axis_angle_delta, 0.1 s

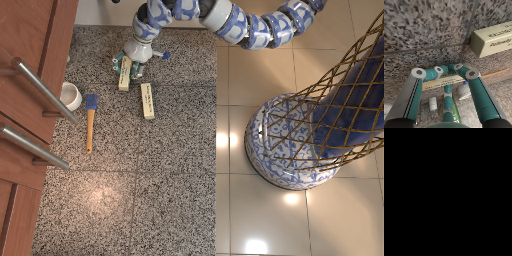R 826 50 22, 36 27 -89, 41 81 42, 22, tips 0 -9 144, 8 3 147, -34 20 146. Camera 602 582 967, 1 -34 -94, -100 -3 0

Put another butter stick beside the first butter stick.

position: -0.3 0.2 2.1; rotation: -0.04 0.11 0.99 0.5; gripper: 0.7; thumb: 0.0 0.4 -0.2; index: -0.2 0.0 -0.1; middle: 1.2 -0.9 -0.3
